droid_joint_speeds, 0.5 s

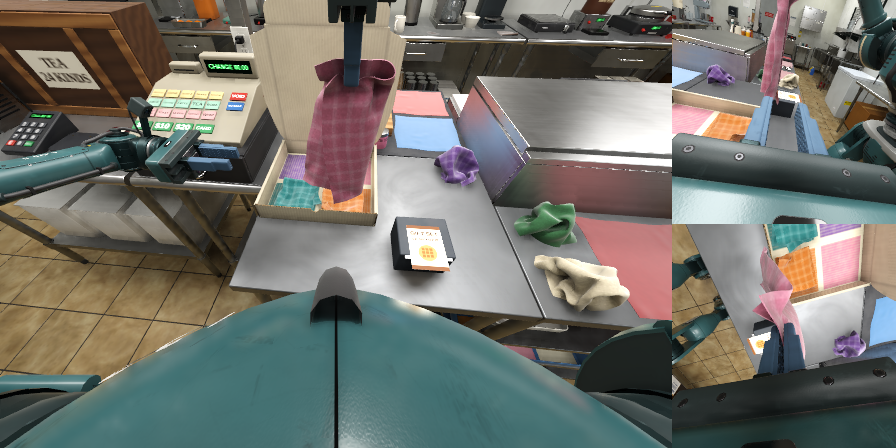R joints 136 11 -112 79 -51 87 -25, 461 -22 379, 14 -2 -99, 99 -10 14, 3. L joints 83 62 -102 81 4 76 -108, 467 207 235, -10 -100 0, -100 10 0, 28. Torso joints 435. Base. Head 0 52. Camera 104 0 496, 62 0 -79, 0 -100 0

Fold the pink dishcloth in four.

[0.00, 0.00, 0.00, 0.00, 0.00, 0.00, -0.01, 0.98, -0.05, -0.20, 0.01, -0.16, -0.03, 0.12, -0.02, 0.70, 0.000, 0.000, 0.000, 0.000, 0.00, 0.00]
